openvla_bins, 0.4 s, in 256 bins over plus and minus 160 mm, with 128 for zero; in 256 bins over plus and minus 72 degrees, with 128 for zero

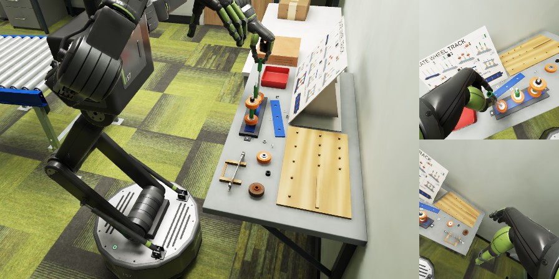R 14 -235 740, 3 74 67, 96 16 -22, 96, tips 15 -12 123, 21 106 124, 4 106 125, -13 107 122, -28 104 102. L 187 -291 1206, -4 89 46, -96 -16 22, 3, tips 15 -33 124, 16 -58 126, 6 -44 66, -10 -42 59, -22 -40 53. Base. Camera 1599, -3 -75 -67

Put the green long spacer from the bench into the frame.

128 128 128 128 128 128 255 128 128 128 128 128 128 128 128 128 128 128 128 128 128 128 128 130 132 128 128 128 0 128 128 128 128 128 128 128 128 128 128 128 128 128 128 128 128 128 128
